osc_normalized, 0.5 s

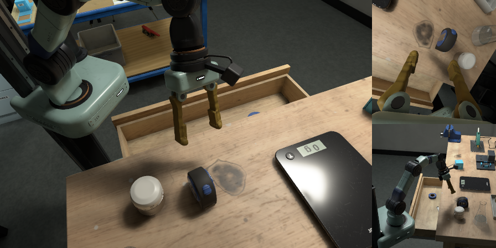R 453 -20 992, 24 -34 -91, -49 -85 18, 68. Camera 568 -265 1347, -32 54 -78, 90 43 -7

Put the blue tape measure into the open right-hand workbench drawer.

[0.067, -0.283, 0.063, 0.258, -0.112, -0.186, -0.35]
